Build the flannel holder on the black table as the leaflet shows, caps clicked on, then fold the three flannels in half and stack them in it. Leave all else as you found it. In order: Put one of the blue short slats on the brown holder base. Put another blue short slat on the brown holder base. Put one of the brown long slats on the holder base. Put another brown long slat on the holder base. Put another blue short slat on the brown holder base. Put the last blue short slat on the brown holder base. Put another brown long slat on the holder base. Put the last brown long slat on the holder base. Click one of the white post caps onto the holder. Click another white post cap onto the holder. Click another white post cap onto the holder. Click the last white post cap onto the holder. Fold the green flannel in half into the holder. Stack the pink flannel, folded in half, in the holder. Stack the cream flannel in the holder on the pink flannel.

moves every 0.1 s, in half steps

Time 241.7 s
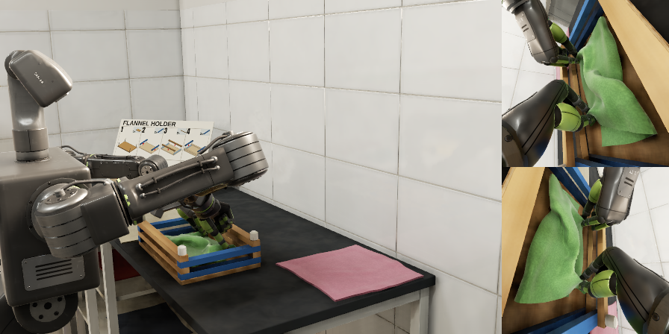C512 R482622592542591498502501600000t511539625i516554626m506545563r490543556l478542551e496549505 L465623625533588533430499571000t515463625i517447626m506457566r490460559l479460553e362578648

Lm500500497l500499498
L499494497m500499498r500499499
Lr499499499l500499499
Lm500499499
R499496497 L499494497r500499499
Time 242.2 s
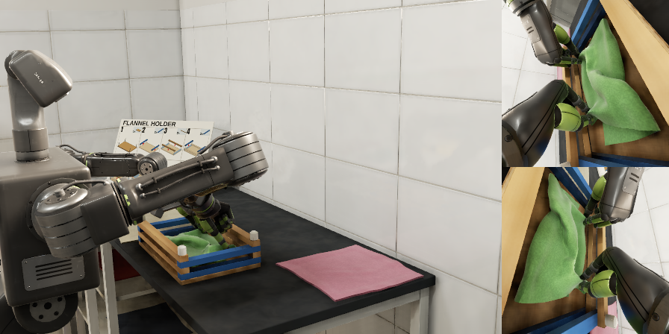C512 R482622592542591498502501600000t511539625i516554626m506545563r490543556l478542551e496549505 L465622626533588533430499571000t515463625i517447626m506456563r490459557l478458551e362577648

R499486497 L497486501r500499499
R499476497 L496476502r500498499
R498472499 L496472502
R499472497 L495472501
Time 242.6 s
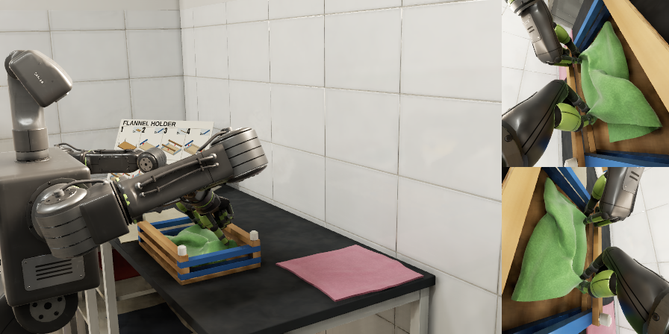C512 R482618592542591498502501600000t511539625i516554626m506545563r490543556l478542551e496546505 L464618626533588533430499571000t515463625i517447626m506455563r490457556l478458551e361576648

R499472497 L493474503
R499470497 L495472504
R500468496 L498468503
R502464497 L498464503
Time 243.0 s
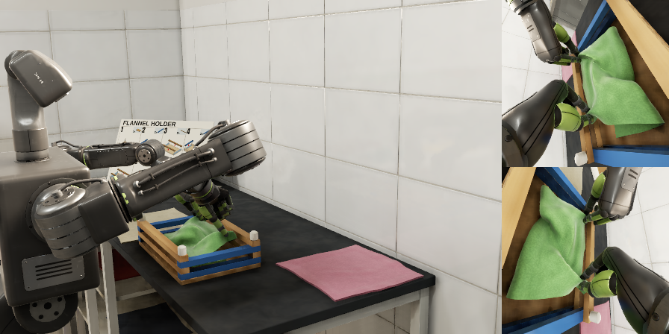C512 R482612592542591498502501600000t511539625i516554626m506545563r490543556l478542551e495543503 L464612627533588533430500571000t515463625i517447626m506455563r490457556l478458551e361574649

R502460497 L496462502
R500460496 L496460502
R500460496 L498460503
R502464497 L498460503
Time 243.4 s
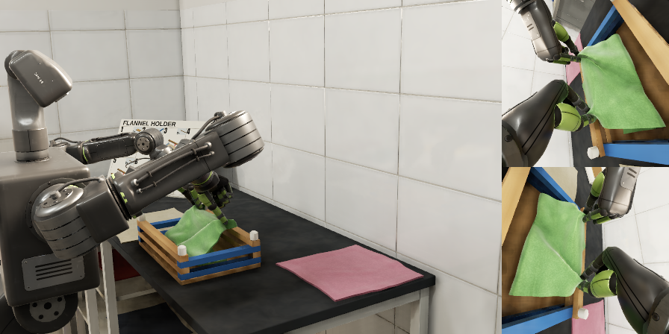C512 R482604592542591499501501600000t511539625i516554626m506545563r490543556l478542551e494538502 L463604628533588533430500571000t515463625i517447626m506455563r490457556l478458551e361573649

R503462495 L498462503
R503462495 L498462503
R503462495 L497462505
R503462495 L497460505
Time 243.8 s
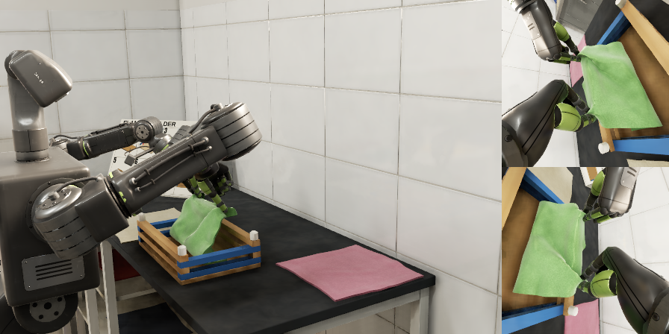C512 R482596592542591499501501600000t511539625i516554626m506545563r490543556l478542551e493534500 L463596628533589533430500571000t515463625i517447626m506455563r490457556l478458551e362571649

R503458495 L498458503
R505456496 L499456502
R505454496 L499454502
R505454496 L498452503
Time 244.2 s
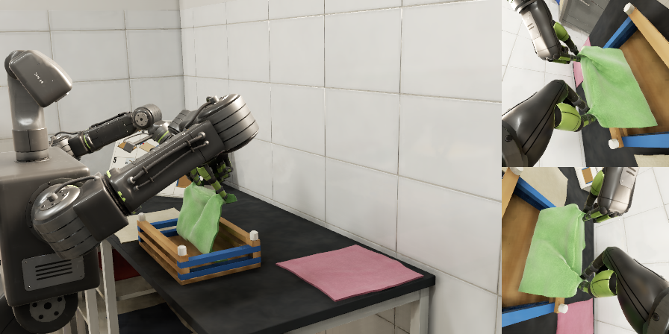C512 R482587592542591499501501600000t511539625i516554626m506545563r490543556l478542551e491531498 L463587629533589533430500571000t515462625i517447626m506455563r490457556l478458551e365569649

R503456495 L498454503
R503456495e497494498 L499456502e512482500
R504454493e489480496 L499454502
R504454493 L499452502
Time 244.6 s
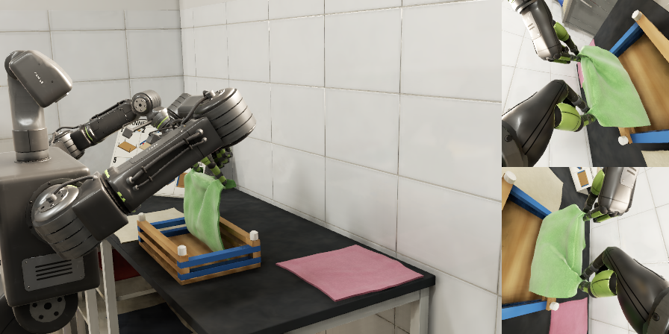C512 R482577592542591499501501600000t511539625i516554626m506545563r490543556l478542551e490527497 L463578629533589533430500571000t515462625i517447626m506455563r490457556l478458551e368565649

R503454495 L499452502
R503458495 L500458504
R503472495 L499472502
L499488502
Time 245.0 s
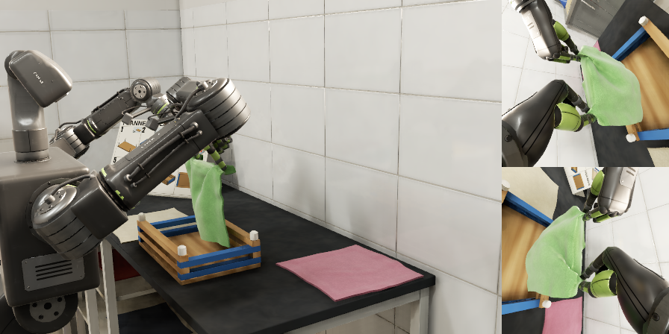C512 R482569592542591499501501600000t511539625i516554626m506545563r490543556l478542551e488524496 L463569629533589533430500572000t515462625i517447626m506455563r490457556l478458551e371563649

hold
R503500495
hold
hold
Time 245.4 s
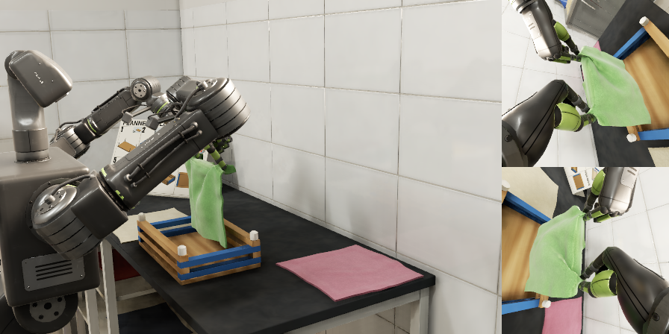C512 R482569593542591499501501600000t511539625i516554626m506545563r490543556l478542551e488524497 L463569629533589533430500572000t515462625i517447626m506455563r490457556l478458551e371563649

hold
hold
hold
hold
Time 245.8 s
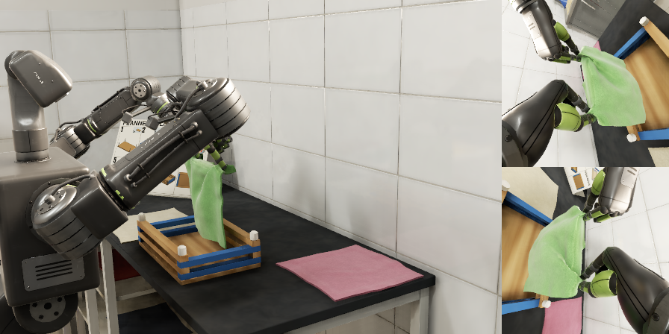C512 R482569593542591499501501600000t511539625i516554626m506545563r490543556l478542551e488524497 L463569629533589533430500572000t515462625i517447626m506455563r490457556l478458551e371563649

hold
hold
hold
hold
